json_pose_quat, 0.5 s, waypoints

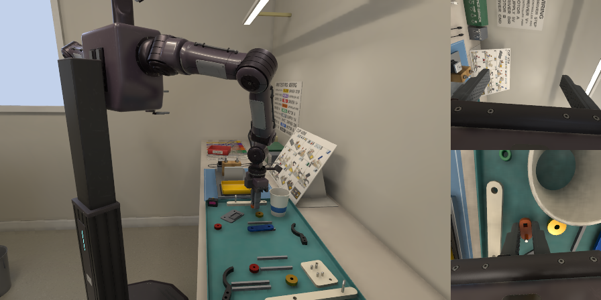R 329 -411 892, 0 0 -100, -49 -87 0, 17. L 430 303 1241, 71 -71 0, 0 0 100, 110. Base. Camera -413 -919 1349, 72 65 -26, 67 -74 2
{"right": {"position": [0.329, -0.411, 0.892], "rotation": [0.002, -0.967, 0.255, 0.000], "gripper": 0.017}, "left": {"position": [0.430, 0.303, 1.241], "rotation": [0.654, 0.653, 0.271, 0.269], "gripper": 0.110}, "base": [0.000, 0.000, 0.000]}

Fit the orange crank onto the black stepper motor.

{"right": {"position": [0.364, -0.356, 0.949], "rotation": [0.000, -0.999, 0.050, 0.001], "gripper": 0.011}, "left": {"position": [0.429, 0.303, 1.241]}}
